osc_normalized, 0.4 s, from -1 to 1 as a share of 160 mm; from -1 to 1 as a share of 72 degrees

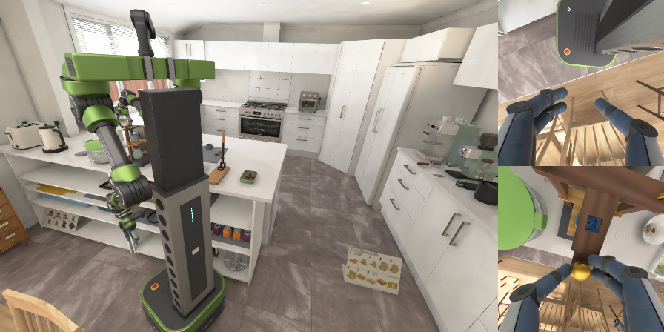R 770 -137 1223, -1 -1 -100, -70 -71 1, 25, tips 0 -21 144, 12 18 145, -12 22 146. L 37 220 840, 0 0 -100, -100 0 0, 40, tips 0 29 145, 12 -28 146, -12 -28 146. Base. Camera -902 491 1675, 55 -71 -44, -78 -62 4

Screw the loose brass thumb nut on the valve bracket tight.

[0.003, -0.002, 0.000, 0.003, 0.000, 0.563, 0.57, 0.000, -0.013, 0.000, 0.000, 0.007, 0.001, 0.000, 0.000, 0.000, 0.000, 0.000, 0.000, 0.000, 0.000, 0.000, 0.37, 0.000, 0.000, 0.000, 0.000, 0.000, 0.000, 0.000, 0.000, 0.000, 0.000, 0.000, 0.000]
